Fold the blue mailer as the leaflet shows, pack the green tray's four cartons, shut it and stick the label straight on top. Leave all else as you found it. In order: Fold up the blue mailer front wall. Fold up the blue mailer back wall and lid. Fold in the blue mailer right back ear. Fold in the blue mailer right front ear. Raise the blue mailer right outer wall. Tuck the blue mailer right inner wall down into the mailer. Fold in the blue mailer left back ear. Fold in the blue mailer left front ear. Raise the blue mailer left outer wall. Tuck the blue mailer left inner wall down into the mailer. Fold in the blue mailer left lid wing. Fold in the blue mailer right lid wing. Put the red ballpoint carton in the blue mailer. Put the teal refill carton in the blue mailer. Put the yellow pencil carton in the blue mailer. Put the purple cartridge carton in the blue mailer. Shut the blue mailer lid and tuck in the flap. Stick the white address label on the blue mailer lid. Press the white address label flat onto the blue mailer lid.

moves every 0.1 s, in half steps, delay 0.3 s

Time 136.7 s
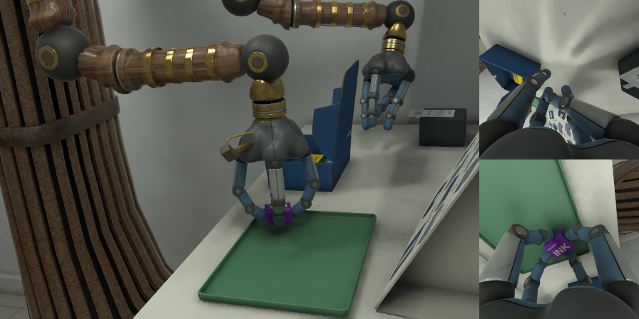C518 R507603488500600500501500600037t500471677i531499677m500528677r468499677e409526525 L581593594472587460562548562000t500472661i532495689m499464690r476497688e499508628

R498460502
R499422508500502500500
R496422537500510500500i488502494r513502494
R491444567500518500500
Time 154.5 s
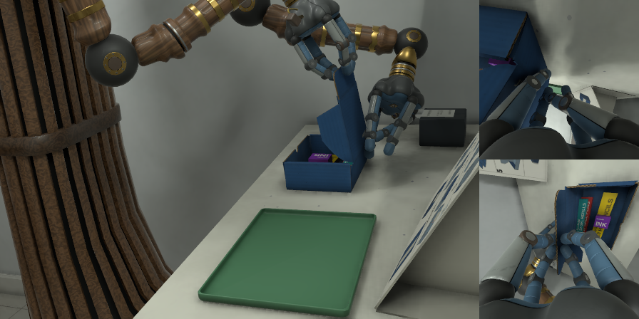C518 R551552558546587481470535589011t500484677i515500677m501515677r484500677e428533542 L573598555461573445575560526000t500472661i532495689m499464690r476497688e503514616

Rt500520487i473499480m497471479r527501480 Li500499501
Ri473498480
R496498500497500494500 Li500499500
R490502503492502477500 Li498499499
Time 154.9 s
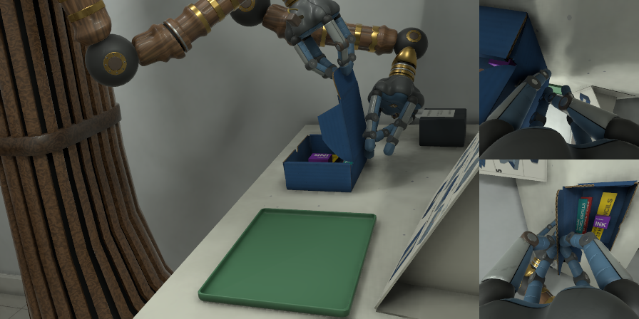C518 R551552558546587481470535589004t500488676i512501675m502512676r488499675e428533542 L573598555461573445575560526000t500472661i532495689m499464690r476497688e503514616

R484508504484502459500r526502481 Li498499499
R478512504479500450500 Li503499501
R478516504479500448500 Li505498501
R479522506479500448500
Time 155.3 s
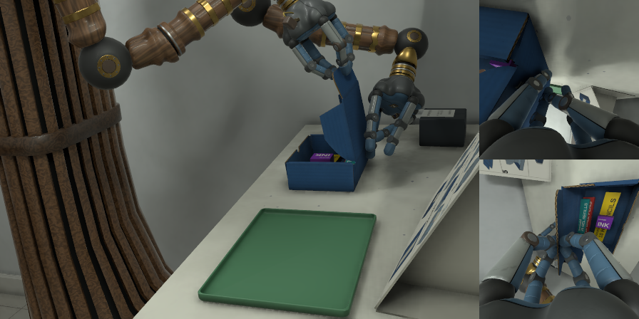C518 R551553558554581477474541587004t500488676i512501675m502511676r489499675e424534540 L573598555461573444575560526000t500472661i529495689m499464690r476497688e503514616

R481526506479500448500i473497480m495471479r525503482 Li502497500
R481530506479500448500
R481534506479500448500
R484542506481500450500 Li509497501
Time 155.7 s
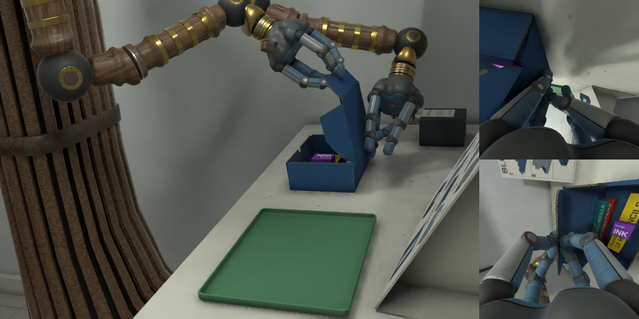C518 R548556559578553467493560580004t500488676i512501675m502511676r489499675e405537533 L572598555461573444575560526000t500472661i527496689m499464690r476497688e503514616

R490548503481498454500e503500494 Li509497501
R498544500484498463500i474500480m499473479r525504482e518500500 Li510497501
R502536500489498475500 Li511496501
R502524498495500488500 Li512496501
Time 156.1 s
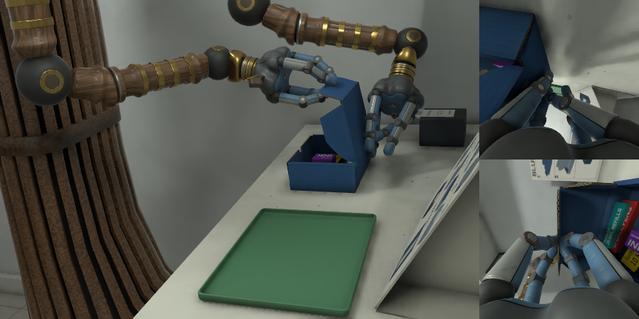C518 R545562560591517462516569570002t500488676i511500674m501510675r489499675e396537528 L573598555461573444575560526000t500472661i526496689m499464690r476497688e503514616

R500514500500500498500 Li513496501
Rm499472478r524506482 Li513496501
Li515496501
Rt501517488m499473479r523507484 Li517496501
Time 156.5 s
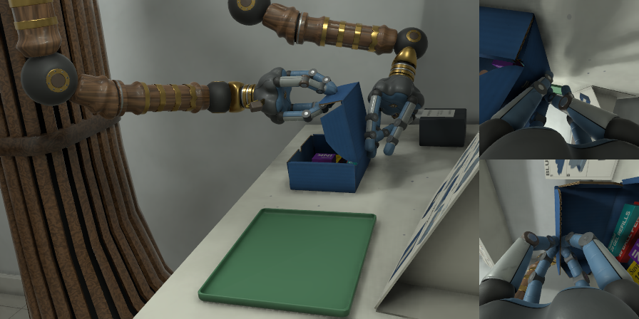C518 R545566560593499462527571565002t500488676i511500675m501510675r489498675e398537529 L573598555461573445575560526000t500472661i526496689m499464690r476497688e504514616

R500514498t501512493i481499487m499480486r515507491 Li518496501
R499524494503500508500t500508495i487499491m499486490r510504494 Li518496500
R501526492503498510500t500504498i494499496m499494496r505503498 Li515497500
R499522492t500500499i499500499m499499499r501501499 Li515497501
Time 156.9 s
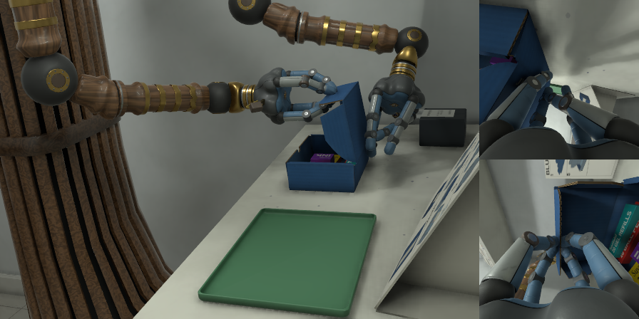C518 R545566560593498462528570566003t500488676i512500675m502510675r489498675e398537529 L573598554461573445575560526000t500472661i530494688m499464690r476497688e504513616

R499518494r501502500
R499510494503502506500t500502499m498498499r501502500 Li511498502
R495488494508502519500t500502499i497499498m498498499r500503500 Li508498502
R491464495514502535500t500501499i498499498m498499498r499503500 Li507499503
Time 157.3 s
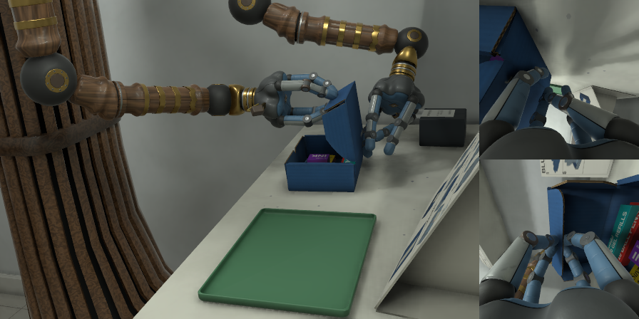C518 R545569560593501464525570566009t500485677i516502677m503513677r487495675e398537528 L573598555461573445575560526000t500472661i539494687m499464690r476497688e504513616

R490454497517502545500t500494500i505498499m498508499r492504501 Li504499502
R492456499519500548500t500494501i505499501m498507501r493505502 Li502499502
R494464501519500548500t500490502i509499502m499509502r491502502 Li499500501
R496470500519500548500i506500502m500505502r495501502
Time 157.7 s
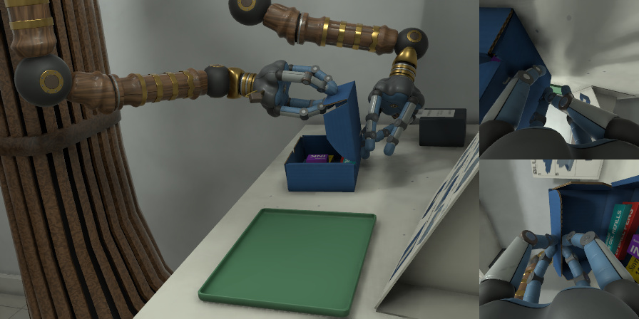C518 R545566560592514464517570570009t500485677i515501676m502513677r486496675e396537527 L573598555460573445575560526000t500472661i545493689m499464690r476497688e504514616

R496474500519500550500t500492501i510500502m500509502r490500502 Li495500500
R494474503519500552500t500496501i506500501m500505501r494500501 Li490501499
R494474503519500552500t500495501i508500501m500508501r492500501 Li488501498
R496476500519502550500t500498500i503500500m500503500r497500500 Li490501498
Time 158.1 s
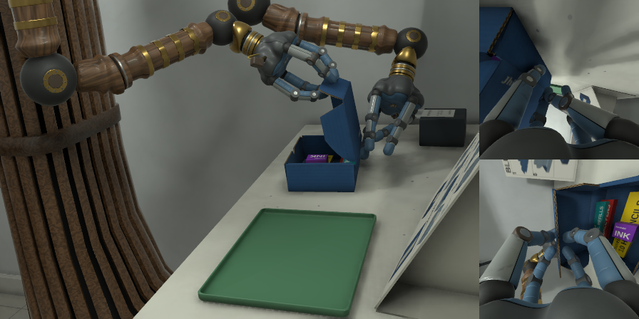C518 R543559560579554469491560580029t500474678i524500678m500523678r476500678e398538528 L573598555461573445575560526000t500472661i545493691m499464690r476497688e503514616

R498478500519502550500t500494500i507500500m500507500r493500500
R500474500519500552500t500490500i511500500m500511500r489500500
R517462492517500545500t500489500i511500500m500512500r489500500
R538448482513500533500
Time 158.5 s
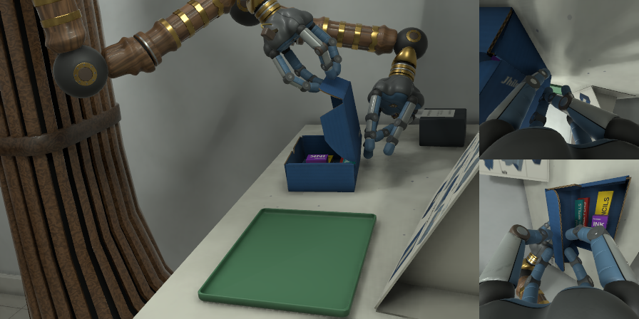C518 R542555561554582479473541587042t500469679i531500679m500530679r469500679e412536536 L573598555461573445575560527000t500472661i533494689m499464690r476497688e503514616

R550458477508500521500
R552484477505500512500e571470523
R540502482
R523506490
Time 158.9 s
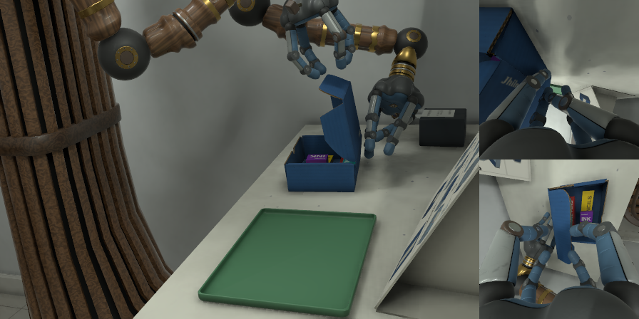C518 R545549560531594488464524590064t500458679i542500678m500542679r458500678e434530544 L573598555461573445575560527000t500472661i532494689m499464690r476497688e503514616

R509504493
hold
R498500498
hold
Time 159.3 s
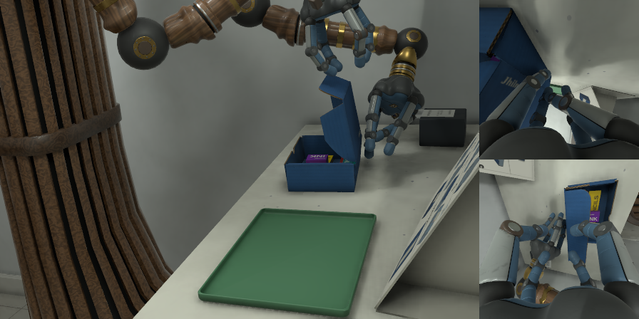C518 R555548556525596490462519591066t500457679i543500679m500543679r457500679e444526547 L573598555461573444575560527000t500472661i532494689m499464690r476497688e503514616

hold
R486510503500492500500
R469522511500482500500
R459528512500484496500 L492498501500494500500
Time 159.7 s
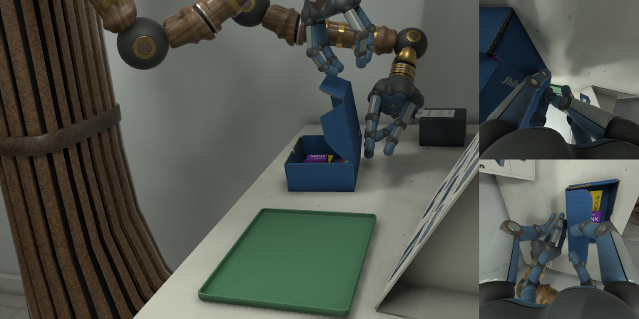C518 R555548556526596490463520591066t500457679i543500679m500543679r457500679e444526547 L573598555461573444575560526000t500472661i532494689m499464690r476497688e503514616

R455528511497492494500 L484498504500484500500
R453530511497498492500 L483498506500482500500
R451532511499500492500 L486496505498488500500
R455536511499500490500 L492498503498494500500
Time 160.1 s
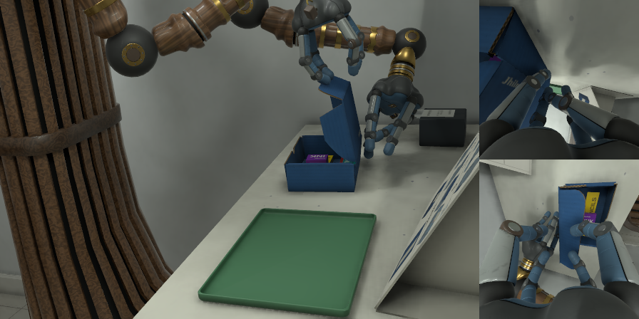C518 R549553558528596492454521587066t500457679i543500678m500543679r457500679e438529545 L572598555462573443574561529000t500472661i532494689m499464690r476497688e502515616

R461540510497500490500
R463544510497500490500i501500501m499501501
R465546508497500490500m499502501
R471548507497500490500
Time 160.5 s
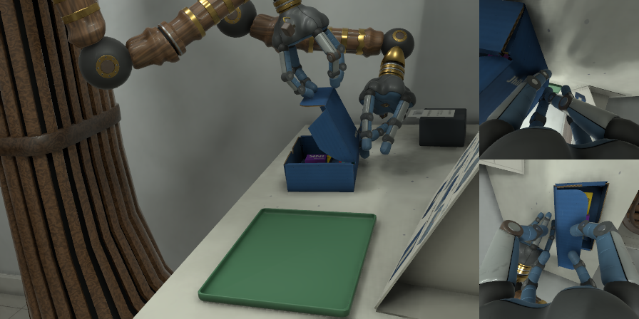C518 R540560561534593490455525586066t500457679i543500678m500542678r457500679e425534541 L570598556467573440572561535000t500472661i531495689m499464690r476497688e494520618

R476550504497500488500
R482550502497500488500m500503501 Li501499501
R488546501497500488500
R494538501497500490500m500503501 Li502498501
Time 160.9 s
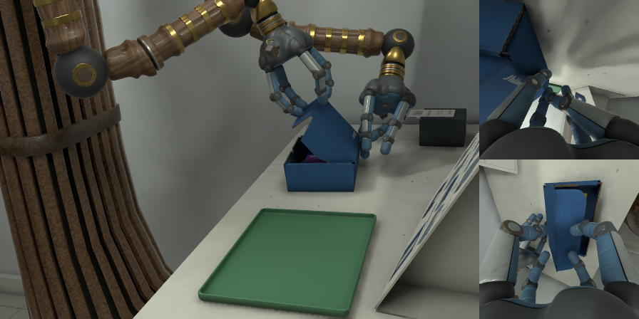C518 R533570563541591488457530585065t500457679i544500679m500542678r457500679e413536536 L570598556467573440572561534000t500472661i531495689m499464690r476497688e494520618

R498528498 Li503498501
R500516498500500496500i499500499 Li502498500
hold
Li501499500
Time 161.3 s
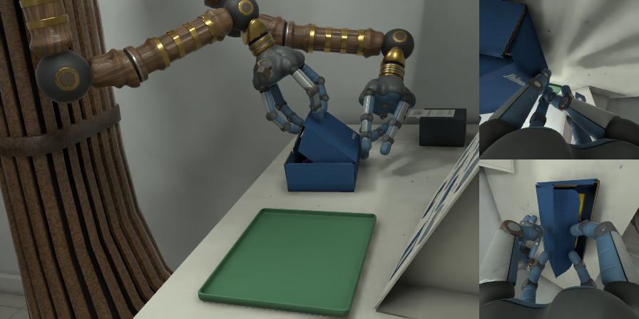C518 R531578563547587487459535585067t500457679i544500679m500544679r457500679e405537532 L570598556467573440572561534000t500472661i532495690m499464690r476497688e494520618

R498500500m499499500 Li504501501
Li508501501
Li505501501
Rm499498500 Li506500501
L500498498i504500501
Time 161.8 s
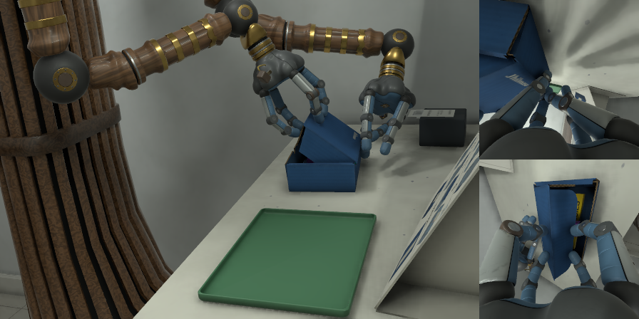C518 R532580563548587487460535585069t500456679i544500679m500545679r457500679e404538531 L570598556467573440572561535000t500472661i530494690m499464690r476497688e494520618

Rr500501501 Li505500501
Li501500499
Rm498497500
hold
R498504500t500501500 Li499500499
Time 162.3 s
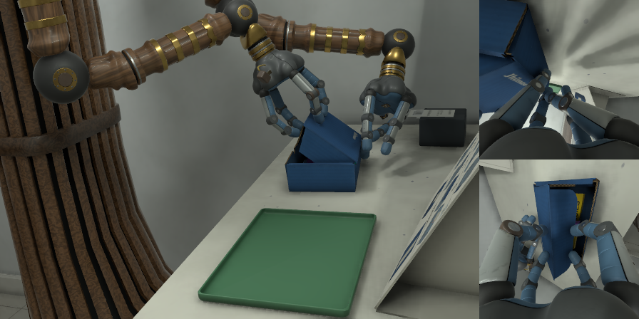C518 R532580563548587487460535584069t500456679i543500678m500545679r456500679e404538531 L571598556467573440572561534000t500472661i532495690m499464690r476497688e495520618

R496516500500500498500m498497499 Li499500499
R494526501499500494500r501502499 Li508500501
R492528503497500492500
R488526503497500494500i500500501
